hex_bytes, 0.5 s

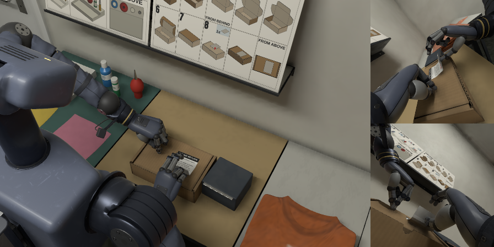R -46 1015 704, 44 32 84, 15 -95 28, 39, tips 15 24 124, 23 78 126, 6 78 125, -10 42 58, -21 41 53. L -105 1052 790, 32 94 -12, -88 34 32, 0, tips 8 -46 123, 18 -47 124, 6 -43 74, -10 -41 66, -21 -39 59. Base. Camera 1135, -2 76 65, 100 2 0

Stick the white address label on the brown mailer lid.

800800800800800800B4E8008317F77FF7CC7F47FF7CB7F7800800800800800800800800800800800800FFF800800800800800800800800800800800800800800800800800800
